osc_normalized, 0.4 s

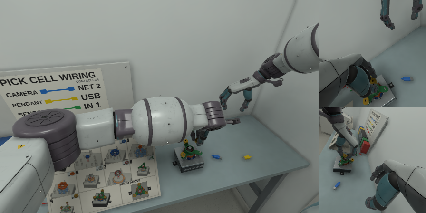R 575 -664 1103, 0 0 -100, 70 71 0, 60, tips 21 18 153, 34 98 154, 9 98 154. L 527 -418 1019, -3 -3 -100, -96 27 2, 15, tips 21 -40 153, 34 -77 154, 9 -76 154. Base. Camera 130 -38 1553, 75 -35 -56, -42 -91 0

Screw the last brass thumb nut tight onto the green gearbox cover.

[0.000, 0.000, 0.000, 0.000, 0.000, 0.000, -0.01, 0.000, 0.000, 0.000, 0.000, 0.000, 0.000, 0.000, 0.000, 0.000, -0.069, -0.046, -0.166, 0.001, -0.014, 0.069, 0.99, -0.004, 0.010, 0.006, 0.000, 0.000, 0.000, 0.003, -0.004, 0.006, 0.000, 0.000, 0.000]
